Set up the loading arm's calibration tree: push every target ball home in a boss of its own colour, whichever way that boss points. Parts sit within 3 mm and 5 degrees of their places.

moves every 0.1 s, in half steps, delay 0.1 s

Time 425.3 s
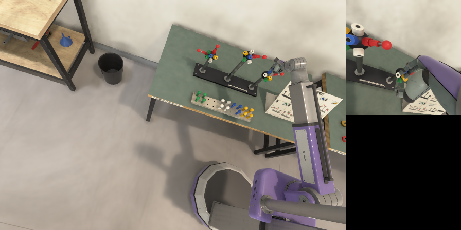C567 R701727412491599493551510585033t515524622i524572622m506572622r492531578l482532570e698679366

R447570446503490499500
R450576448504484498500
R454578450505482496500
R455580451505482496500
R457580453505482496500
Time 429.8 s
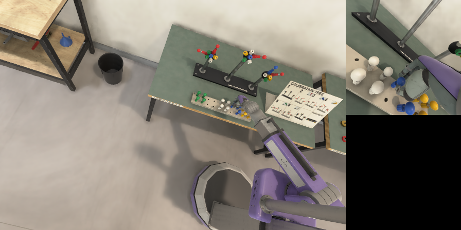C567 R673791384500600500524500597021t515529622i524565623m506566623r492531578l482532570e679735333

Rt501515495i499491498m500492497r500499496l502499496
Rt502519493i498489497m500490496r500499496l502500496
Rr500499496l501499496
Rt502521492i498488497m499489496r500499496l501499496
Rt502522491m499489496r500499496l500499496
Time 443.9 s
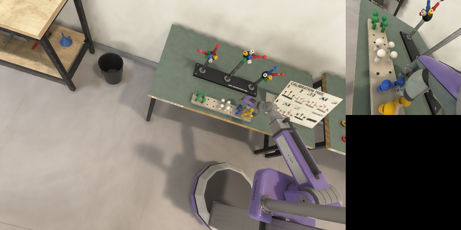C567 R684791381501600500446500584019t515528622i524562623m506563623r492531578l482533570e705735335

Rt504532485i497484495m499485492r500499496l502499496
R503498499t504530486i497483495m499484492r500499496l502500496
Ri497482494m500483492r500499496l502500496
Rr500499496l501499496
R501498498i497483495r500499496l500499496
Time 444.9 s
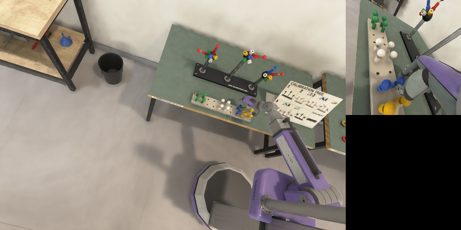C567 R684791381500600500446500584016t515531622i524562623m507563622r492528567l483530558e706735335

R501476498
R501472498
R501468498
R503464499r500501497
R502452501
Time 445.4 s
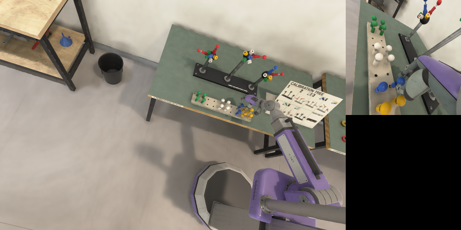C567 R684785381501600500446500584016t515531621i524562623m506562623r492528565l483531557e706730335

R502440501
R501428503502500501500
R501424506503500499500
R495422511508500498500
R488420518514500497500
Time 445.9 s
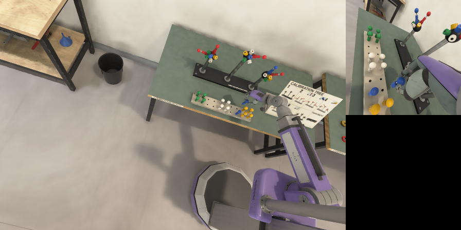C567 R684768382501600502446499584016t515531621i524562623m506562623r492529564l483531557e706718335

R480418523519500496500
R477416528523500494500
R475416531526500493500
R472418535529502493500
R471416536532502492500
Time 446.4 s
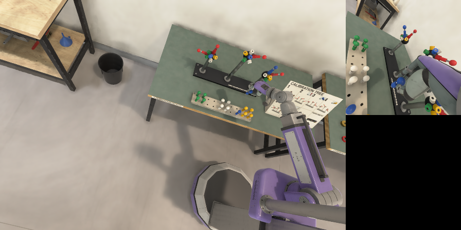C567 R679747390506598521446486583016t515531621i524562623m506562623r492529564l483531557e700704334

R471416536533500493500
R471416536533500493500
R470418535530500494500
R469418537530500494500
R470418538532500492500
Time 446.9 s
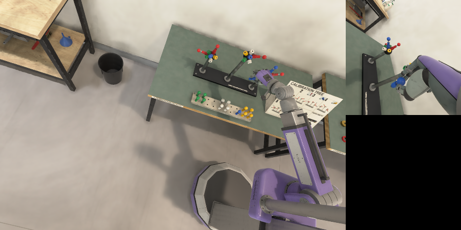C567 R671725401512588546445467577016t515531621i524562623m506562623r492529564l483531557e691693334

R472422539532502492500
R472426542532502492500
R480444544528500494500
R488468547522500495500
R496490543514500497500
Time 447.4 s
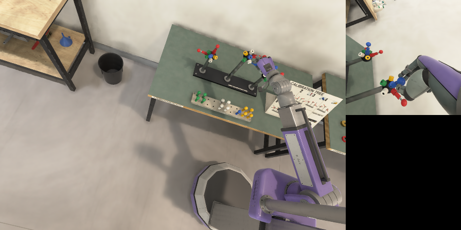C567 R664707413518573566443453567016t515531621i524561623m506562623r492529564l483531557e683686338

R502506530
R505510518503500499500
hold
hold
R502498497
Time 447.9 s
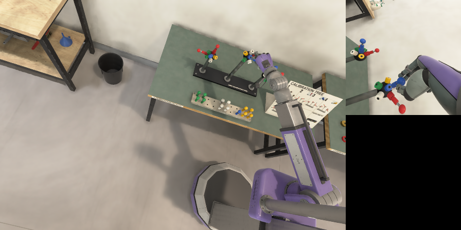C567 R664708419519569569442451565016t515531621i524561623m506562623r492529564l483531557e682689344

hold
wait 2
R503502502
R504506508501498503500
R505510511
R506510509
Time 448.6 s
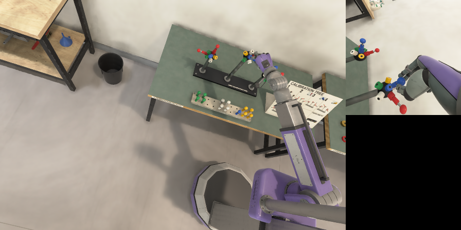C567 R664709421518569570442450565016t515531621i524561623m506562623r492529564l483531557e682690345

R506508509
R504506508
R504504508
R504504505
R503502502
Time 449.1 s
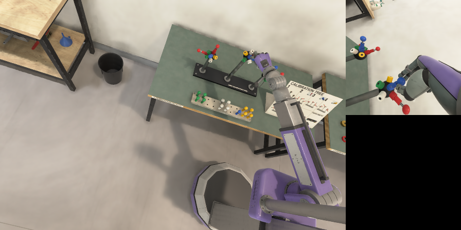C567 R665711423518569570442450565016t515531621i524561623m506562623r492529564l483531557e683692347

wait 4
R502498497
hold
hold
hold
R503500499
R503502502
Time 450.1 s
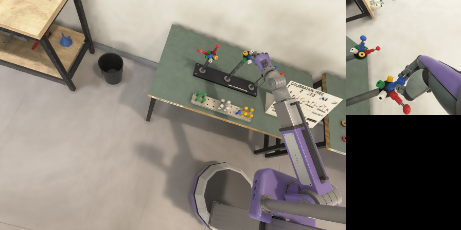C567 R665712423518569570442450565016t515531621i524561623m506562623r492529564l483531557e683692348

R502502504
R503502502
R503502502
R503502502
R503502502
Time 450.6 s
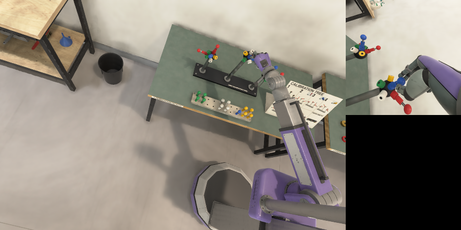C567 R666713424518569570442450565016t515531621i524561623m506562623r492529564l483531557e683693349

R503502502
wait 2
Rt503530486
hold
R504500501
R503498499
R502496497
R502494494
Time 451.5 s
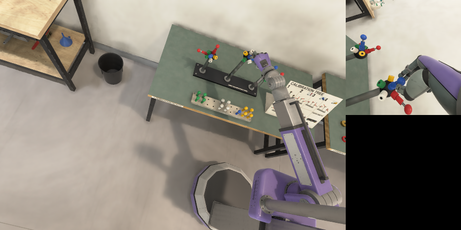C567 R665713425518569570442450564016t515531621i524561623m506562622r492529564l483531557e683693349

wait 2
Rt501516495i498491498m500492497r500500499
Rt500501500i500501500m500501500r500501500
Rt500499500r499500500
Ri500501500m500501500r499500500
Rt500500499r500500499
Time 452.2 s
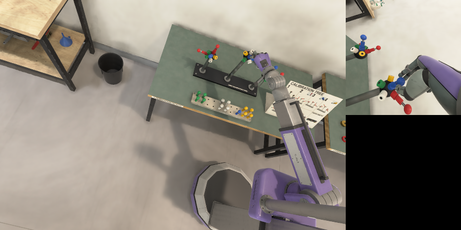C567 R665713424518569570442450565020t515529622i524564623m506564623r492529564l483531557e683693348

Rt500499499i500501500m500501499r500500499
Rt500495500i500505500m500505500r501500500l500500501
Rt500493500i500512500m500509500r499501504l500500502
Rt500495501i500509500m500507501r499501506l500501508
Ri500503499m500502500l500500506
Rr500500504l500501509
